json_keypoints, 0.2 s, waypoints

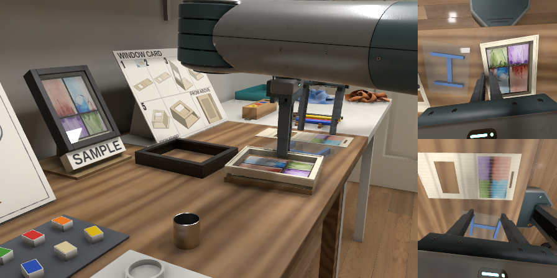R 487 -335 53, 3 21 -98, -99 13 0, 80. L 509 -121 47, 3 -2 -100, -11 99 -2, 11. Base. Camera 243 695 297, 48 -84 -26, -87 -49 -1
{"right": {"points": [483.1, -360.3, 170.1, 536.2, -341.6, 52.9, 436.9, -328.6, 52.8]}, "left": {"points": [505.3, -118.4, 166.8, 507.1, -105.1, 46.5, 510.5, -135.9, 47.2]}, "base": [0.0, 0.0, 0.000]}

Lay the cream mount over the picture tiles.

{"right": {"points": [483.0, -360.2, 170.1, 536.1, -341.6, 52.9, 436.9, -328.6, 52.7]}, "left": {"points": [505.3, -119.0, 159.9, 507.6, -111.1, 39.8, 509.7, -131.0, 40.2]}, "base": [0.2, -0.2, 0.000]}
